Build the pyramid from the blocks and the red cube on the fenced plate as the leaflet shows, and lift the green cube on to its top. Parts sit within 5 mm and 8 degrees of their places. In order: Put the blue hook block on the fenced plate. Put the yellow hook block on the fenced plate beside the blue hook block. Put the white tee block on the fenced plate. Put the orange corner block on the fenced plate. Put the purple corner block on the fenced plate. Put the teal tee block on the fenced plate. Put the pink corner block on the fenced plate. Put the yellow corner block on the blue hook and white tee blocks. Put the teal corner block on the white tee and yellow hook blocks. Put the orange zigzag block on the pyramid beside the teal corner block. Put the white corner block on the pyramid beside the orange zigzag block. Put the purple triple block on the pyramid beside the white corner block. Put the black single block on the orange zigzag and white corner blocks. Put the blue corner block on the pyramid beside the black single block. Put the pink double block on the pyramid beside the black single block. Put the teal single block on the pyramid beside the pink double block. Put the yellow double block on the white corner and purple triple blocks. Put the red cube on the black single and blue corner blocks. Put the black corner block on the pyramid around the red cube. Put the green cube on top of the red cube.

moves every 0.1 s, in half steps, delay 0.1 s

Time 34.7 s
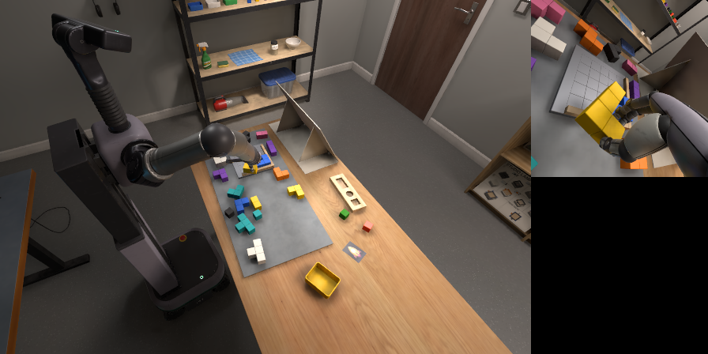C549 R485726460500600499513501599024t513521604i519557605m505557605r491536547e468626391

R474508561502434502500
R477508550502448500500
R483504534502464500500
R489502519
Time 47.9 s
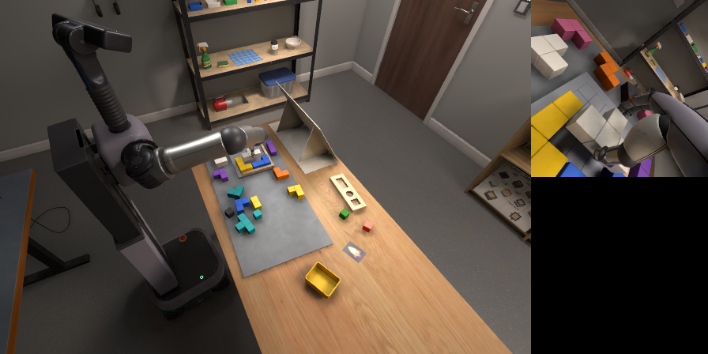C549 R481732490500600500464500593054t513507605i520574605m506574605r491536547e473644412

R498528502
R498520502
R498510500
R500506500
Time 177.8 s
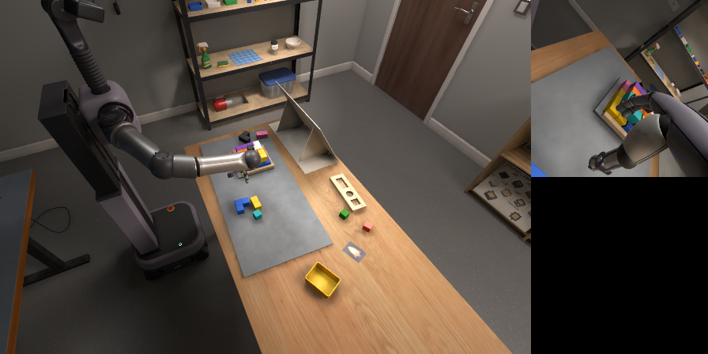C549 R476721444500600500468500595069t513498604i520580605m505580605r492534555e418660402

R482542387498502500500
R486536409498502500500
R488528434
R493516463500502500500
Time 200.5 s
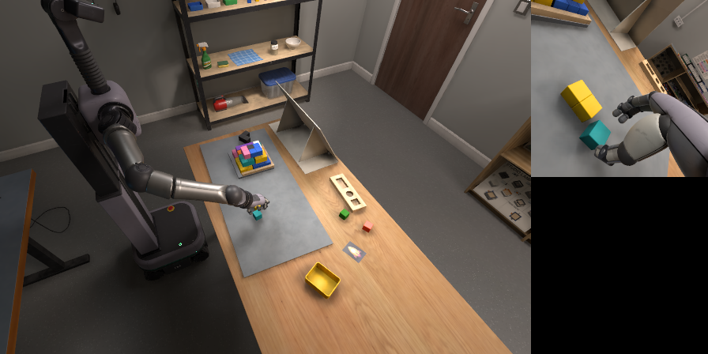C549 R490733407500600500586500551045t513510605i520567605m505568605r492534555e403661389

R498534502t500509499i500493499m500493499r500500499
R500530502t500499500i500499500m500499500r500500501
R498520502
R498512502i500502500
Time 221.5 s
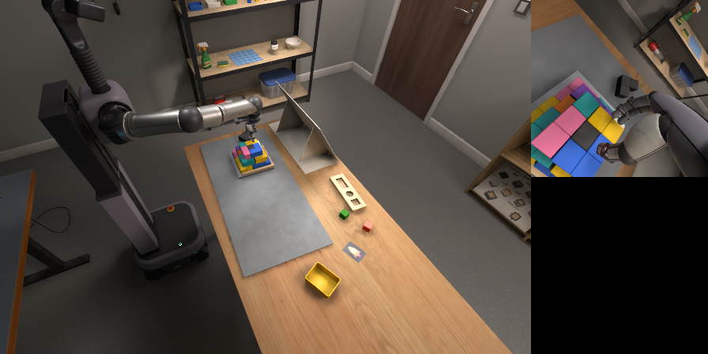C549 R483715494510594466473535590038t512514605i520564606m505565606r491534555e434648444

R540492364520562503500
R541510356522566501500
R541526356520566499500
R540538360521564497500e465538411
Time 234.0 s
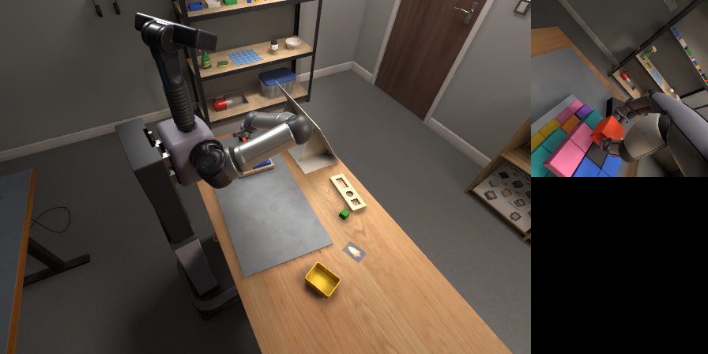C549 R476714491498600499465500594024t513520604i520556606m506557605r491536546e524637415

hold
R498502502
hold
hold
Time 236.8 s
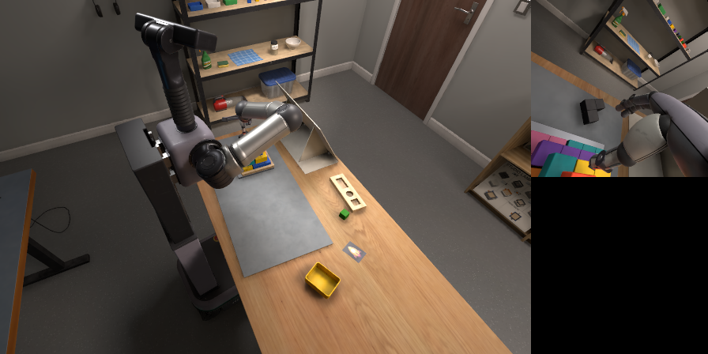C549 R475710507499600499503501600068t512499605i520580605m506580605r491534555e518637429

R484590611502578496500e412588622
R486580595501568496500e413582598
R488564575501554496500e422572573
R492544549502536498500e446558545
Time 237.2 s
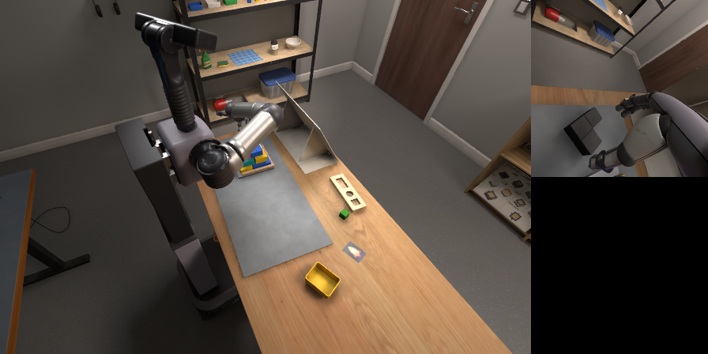C549 R472725526499600499547501588068t512499605i520580605m506580605r491534555e504650450

R495524526502520498500e469536524
Re489520509
hold
hold
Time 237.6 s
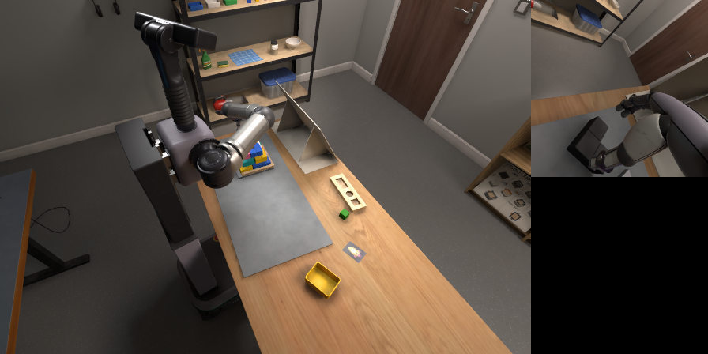C549 R471730532500600500561500579068t512499605i520580605m506580605r491534555e497657456

hold
R501512496e504514499
R501526496500498502500e507532495
R501540496e504542497
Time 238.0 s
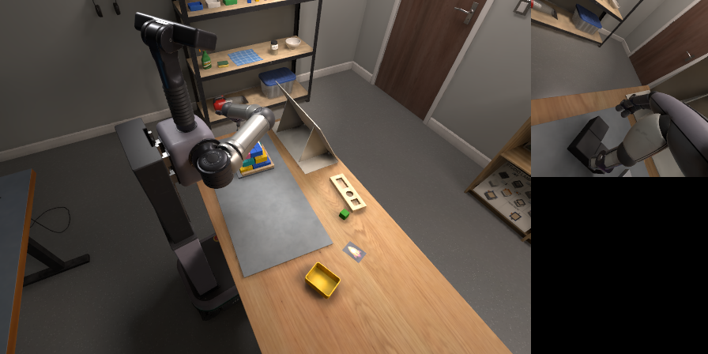C549 R471731532500600500561500579068t512499605i520580605m506580605r491534555e497658456

R500544498e498536500
R498542498e496530499
R498534498
R498526498
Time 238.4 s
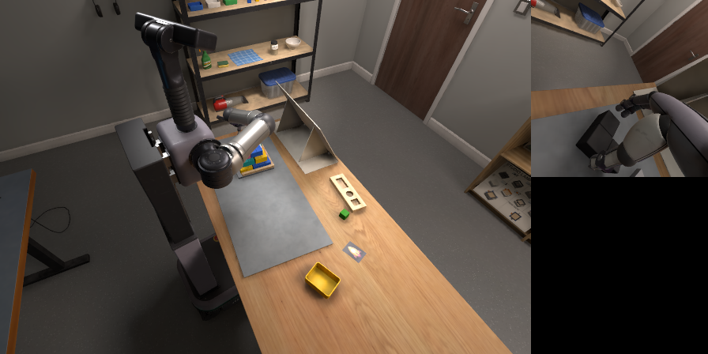C549 R471738532499600500561501580068t512499605i520580605m506580605r491534555e498665455

R498516500e501520496
R500508500
R500502500
hold
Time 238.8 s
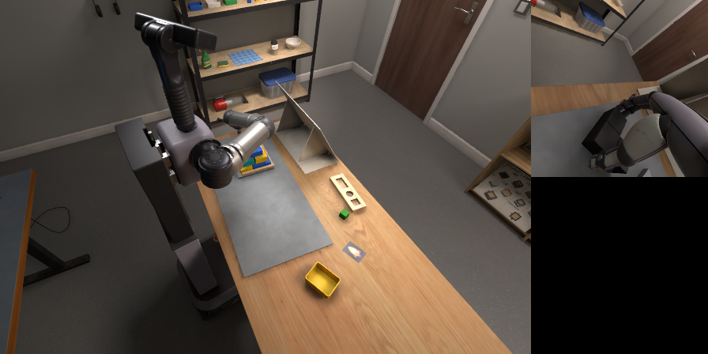C549 R471741532499600500561501580068t512499605i520580605m506580605r491534555e497668455

hold
Rt500503500i500496500m499496500
Rt500511500i500488500m499488500
Ri500488500m500488500
Rt500510500i500488500m500488500
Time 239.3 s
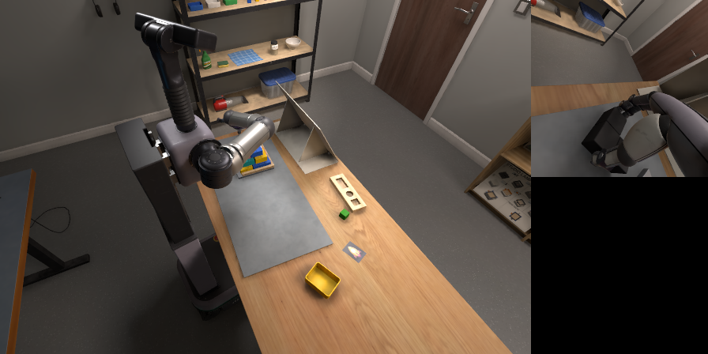C549 R471741532499600500561500580059t512503605i520575605m505575606r491534555e497668455

Rt501505500i499499500m500499499
Rt501517500i499496500m500496499r500500498
Rt502528497i498491499m500491497
Rt502529496i499487499m500488497r500500498
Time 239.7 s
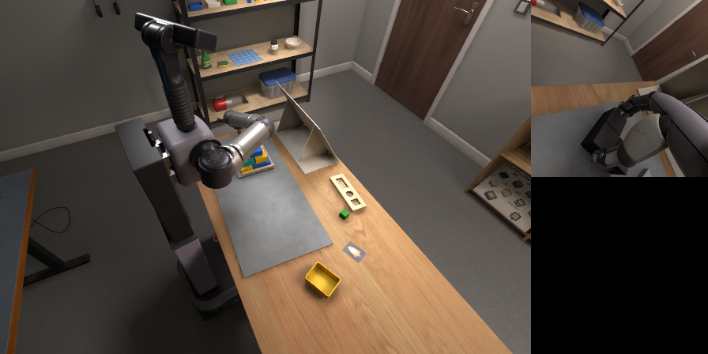C549 R471741532499600500561500580055t513505605i520572605m505572605r491534554e497668455

R500496500i499485499m500486497r500500498
R500480500r500500498
R500458498500498500500r500500498
R501434490500488500500r500500498
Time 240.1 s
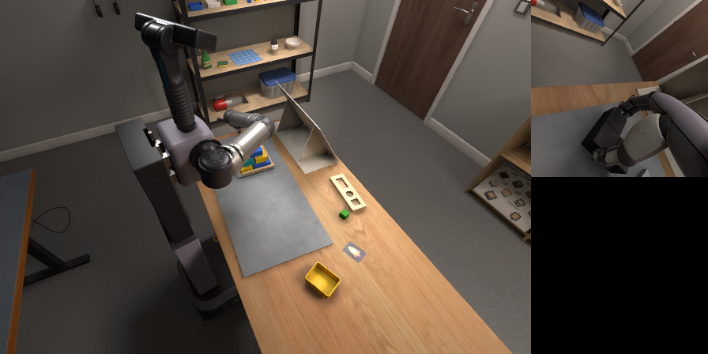C549 R471740532499600500561500580054t513506605i520572605m506572605r491534552e497668455

R503420480500474500500
R506422469500452500500r500501498
R510434457500434500500e570450441
R512444451500422500500e574458429
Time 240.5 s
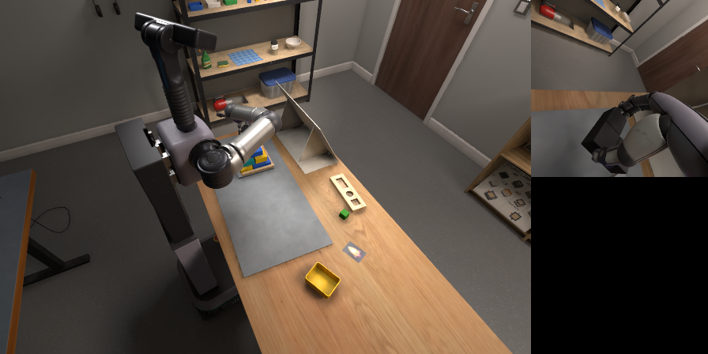C549 R472728529500600500546500589054t513506605i520572606m506572605r491535549e503659452

R513450447500418500500r500501498e568460424
R513450447500418500500e558462427
R511452447500418500500
R511452449500418500500
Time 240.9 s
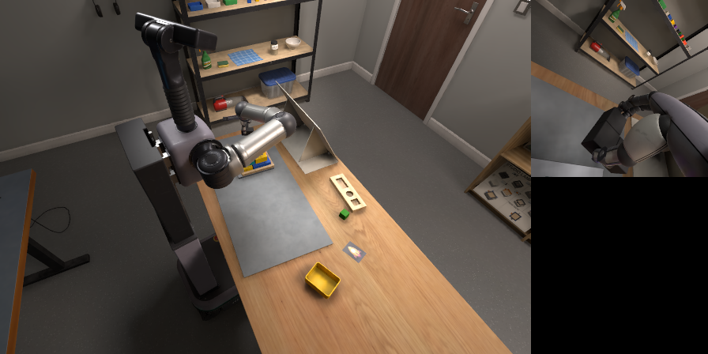C549 R474720521500600500506500600054t513506605i520572606m506572605r491536548e515652440

R513452449500416500500e537482436
R513452449500416500500e534506442
R513452449500416502500e533532446
R513456449500416502500e525542459
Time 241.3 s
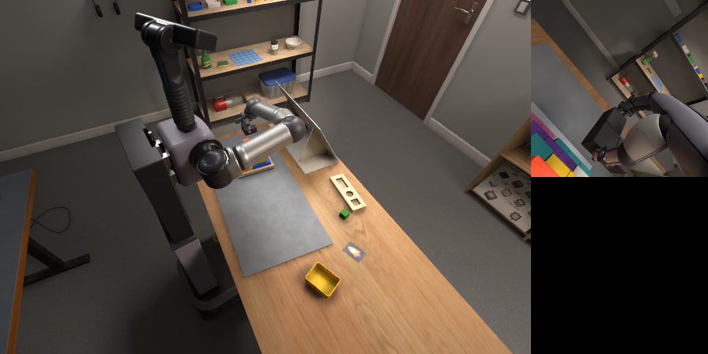C549 R477711511501600500454500589054t513506605i520572606m506572605r491536547e522648429

R513460449498416502500e518546472
R511470449498416500500e510542483
R511478447498416500500e505536493
R511488447500416502500e502534498
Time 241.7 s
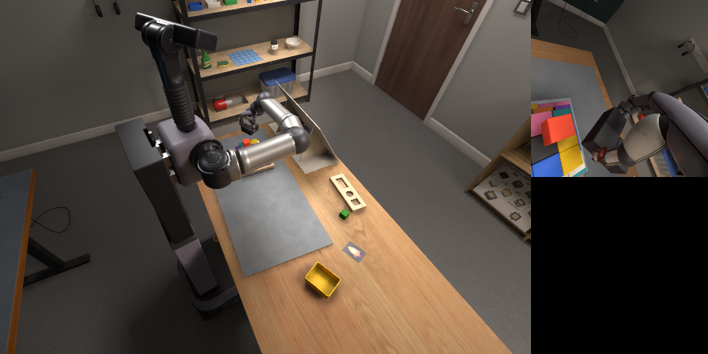C549 R479705504500600500421500562054t513506605i520572606m506572605r491536547e525655423

R511496447498416502500e499526506
R511502449498416502500e494526513
R511504449498418500500
R510506451498422500500
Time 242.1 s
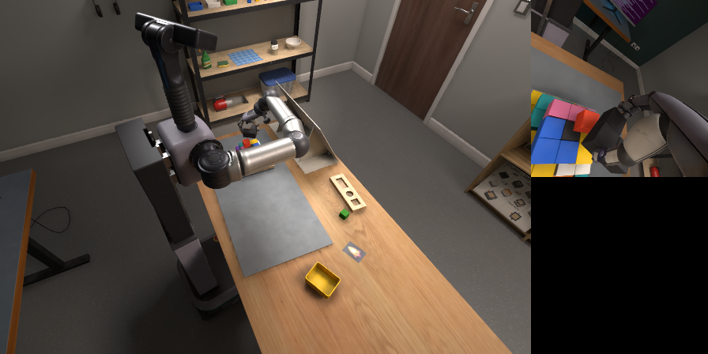C549 R481704494500600501401500512054t513506605i520572606m506572605r491536547e525660423

R508506455498428500500
R507506465498442500500
R504506472498456500500
R502504484498474500500
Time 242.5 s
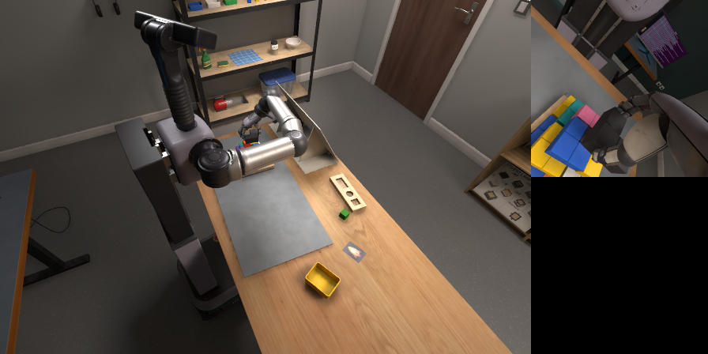C549 R483705487499600500404500472054t513506605i520572606m506572605r491536547e524661425

Rt500527496r500501500
hold
hold
R496504499498500498500
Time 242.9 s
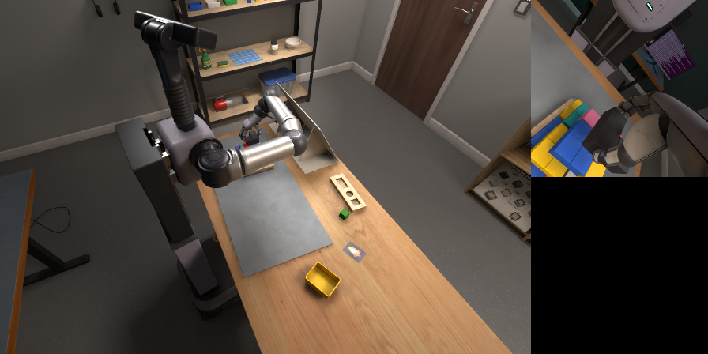C549 R483706485499600500407499465054t512506605i520572606m506572605r491537547e524661426

R494510499
R494522499499500496500t503528496m499486498e497516506
R496532499
R498540500
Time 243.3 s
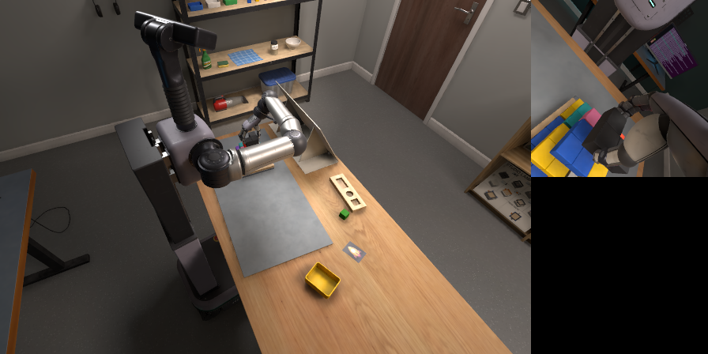C549 R483708485501600499407500464054t512506605i520572606m505572605r491537547e524661426

R498538500
R498532500
R498522502
R496512501
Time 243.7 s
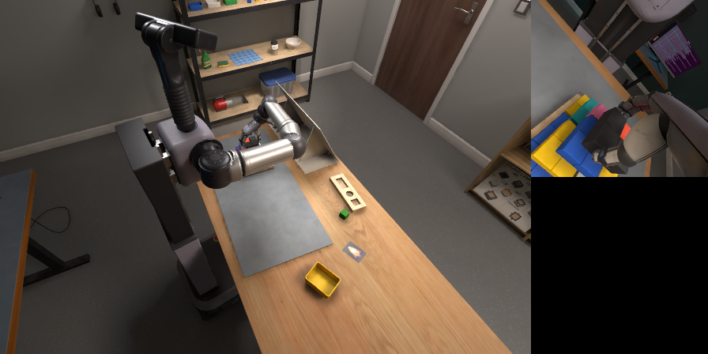C549 R483714485501600499406501465054t512506605i520572606m505572605r491537547e523665427

R494506503
R494502503
R494502503
R496502501
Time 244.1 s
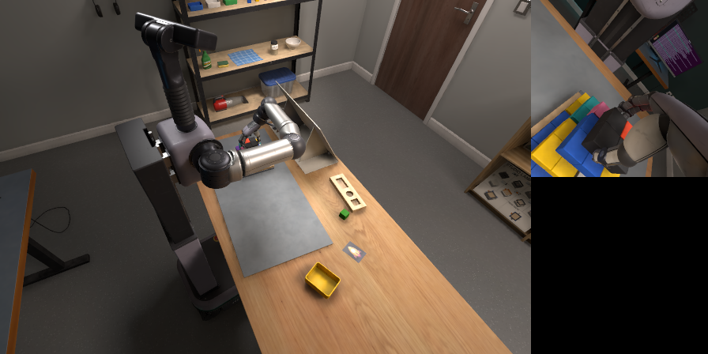C549 R482716486501600499406501465054t512506605i520572606m505572605r491537547e523666427

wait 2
Rt501514499i500493500m500493499
Rt500501500i500500501m500499500
Rt500499500i500502500m500502500
Rt500498500i500503500m500503500
Rt500497500i500504499m500504500
Rt500497500m500504500
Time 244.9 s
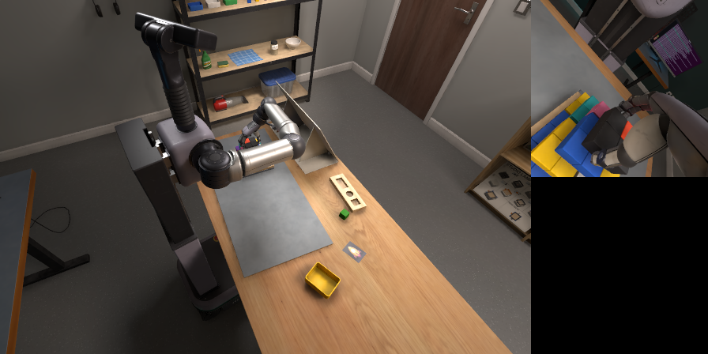C549 R482716486501600499406501465059t513502605i520575606m505574605r491537547e523666427

Rt500498500i500503500m500504500r500499501
Rr500499504
R500488500r500499504
R500468500r500499505
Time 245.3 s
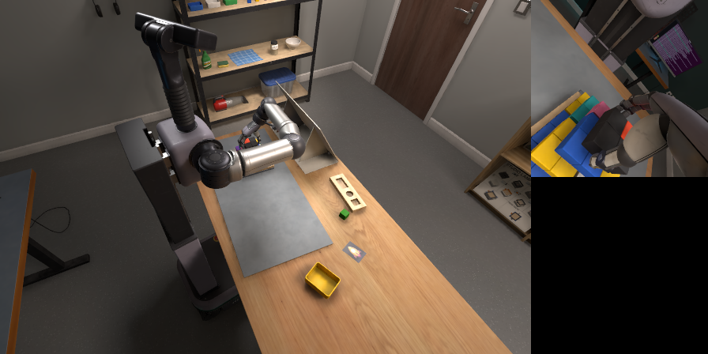C549 R482716486501600499406501465066t512500605i520578606m505579605r491536550e523666427

R514454488500512500500r500499504
R538452469500532500500r500499503e529480433
R568468444500556502500r500499502e541488388
R590486429500572502500e539498358
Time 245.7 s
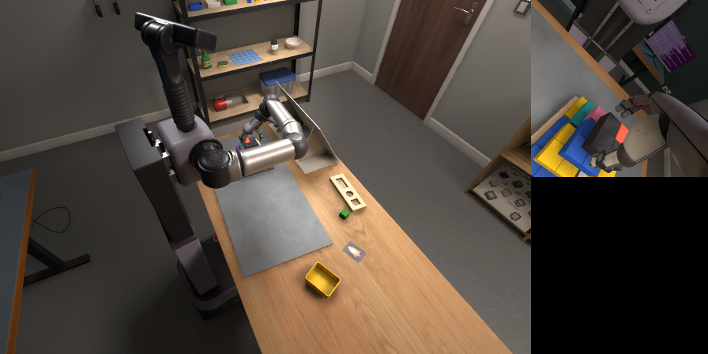C549 R486709483501600499403501474066t512500605i520578606m505579605r491534554e525663424

R599502418500580502500e529504338
R602512416500584500500
R602518416500586500500
R604516417500586500500
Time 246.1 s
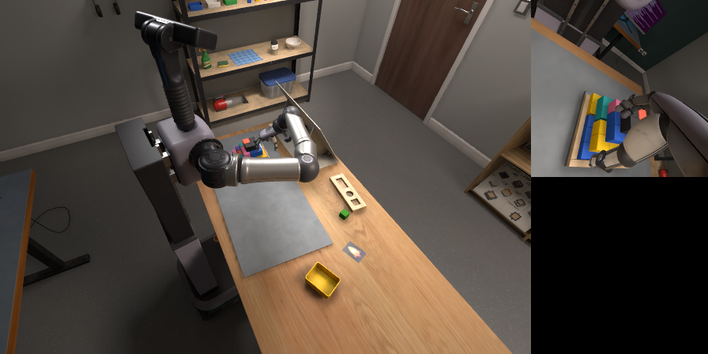C549 R503710470500600499402500520066t512500605i520578606m505579605r491534555e531663399

R604516417500586500500
R604518417500584500500e463500368
R603520419500584498500e455502379
R603522419500584498500e450504391
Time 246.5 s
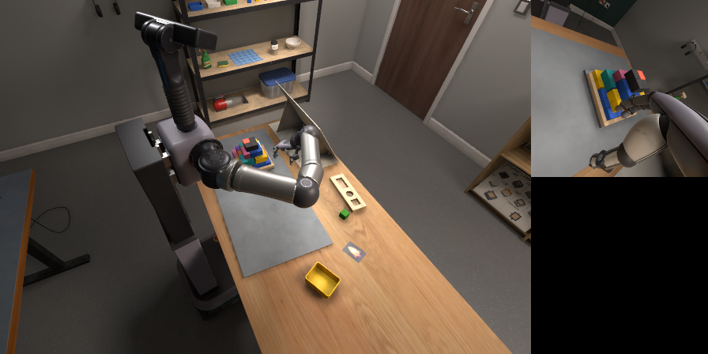C549 R521713456499600499424500565066t512500605i520578606m505579605r491534555e527662374

R603522419500586498500e450498407
R604524417500586500500e448502419
R604526417500586500500
R604530417500584500500
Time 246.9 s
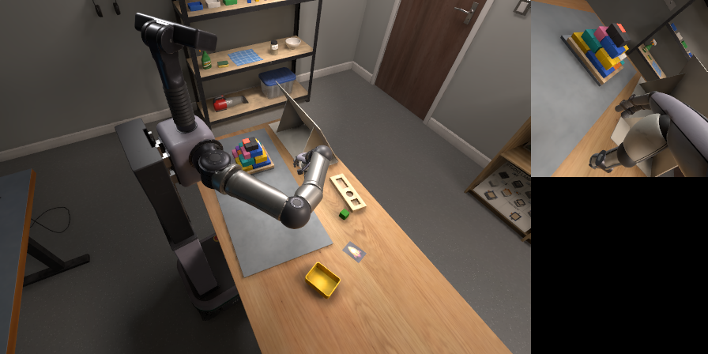C549 R539717442499600500465500594066t512500605i520578606m505579605r491534555e519662357

R603532419500584498500
R603534419500584498500
R603536419498586498500
R604538417498586498500
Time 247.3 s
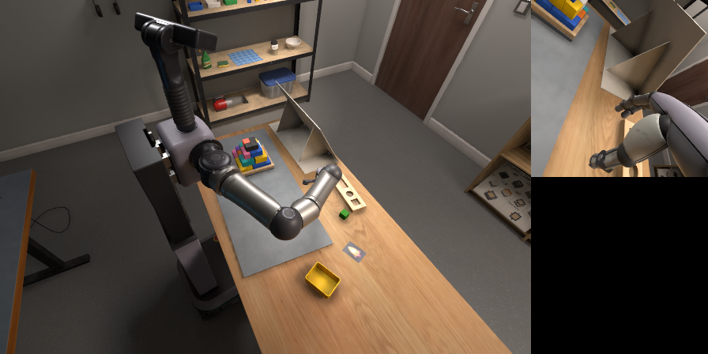C549 R554722430499600500508500600066t512500605i520578606m505579605r491534555e512662348

R601540420498584498500
R597538424500580498500
R583534434500568498500
R567528450500554498500
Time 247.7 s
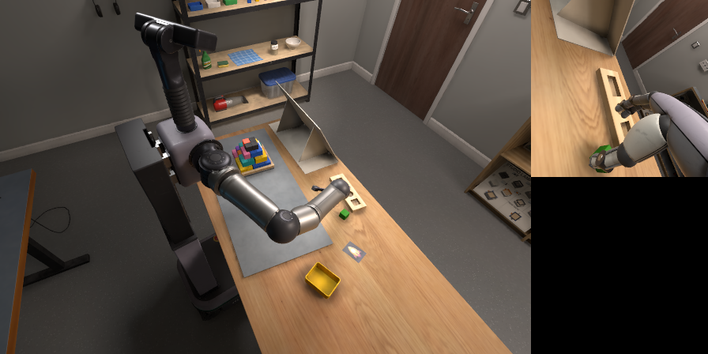C549 R574729414500600500559500581066t512500605i520578606m505579605r491534555e510662346

R543520467498536498500
R522510485
hold
R500498500500502500500
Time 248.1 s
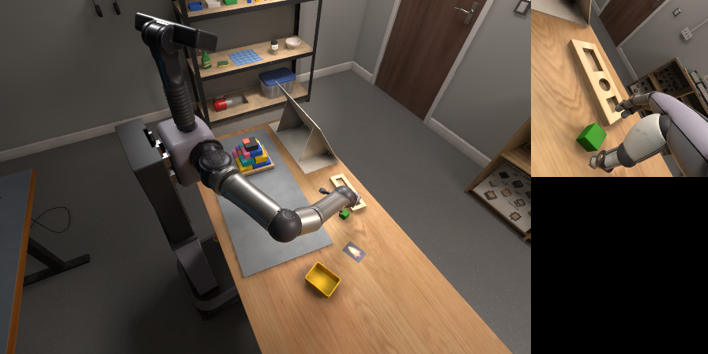C549 R581733409500600500574500567066t512500605i520578606m505579605r491534555e511663347

hold
hold
R500506502t500503500i499497500m500496500
R500514502t500511500i499489500m500488500
R498522502t500511500i500489500m500488500
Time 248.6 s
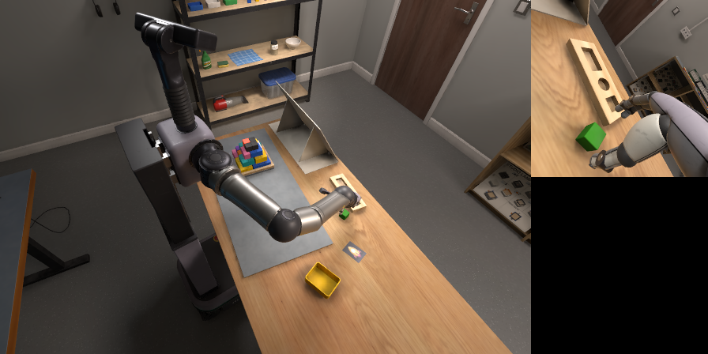C549 R582733409500600500575500566065t513500605i520578606m505578605r491534555e511663347

R498526502t500507500i500495500m500497500
R498530502t500506499i500498499m500497499
R498534502t500501500i500497500m500497500
R498534500t500504500i500497500m500496500
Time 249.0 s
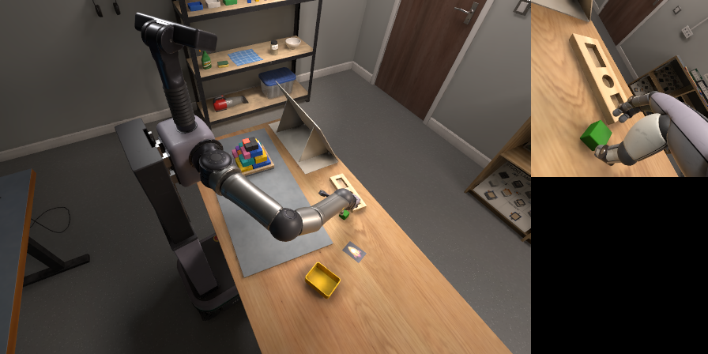C549 R582737409500600500575500567045t513511605i520568605m505569605r491534555e512664349

R498530500t501515498i499491499m500492498r500500498
R500520502t500505500i500498500m500498500r501500500
R498514502t500497500i500501500m500501500r500500501
Rt499492501i501504501
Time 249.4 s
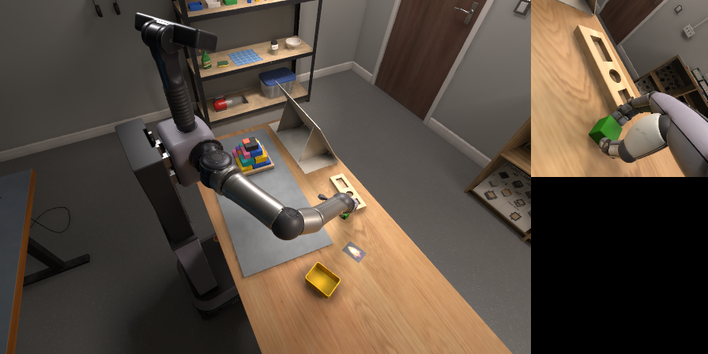C549 R582742409500600500575500567028t513521604i519562605m505562604r492534554e514665350

Rt500495500i500502500r500500501
Ri500501500
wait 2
R500498502
Rt500509500i500491500m500492500
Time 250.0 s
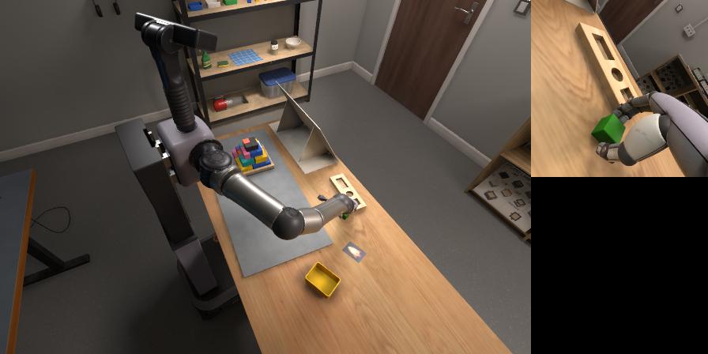C549 R582744409500600500575500567039t513513604i520565605m505565605r492534556e514665350

Rt500512500i500488500m500489500
Rt500512500i500487500m500489500
Rt500502500i500499500m500499500
Rt501511497i499496498m500497498r500500499
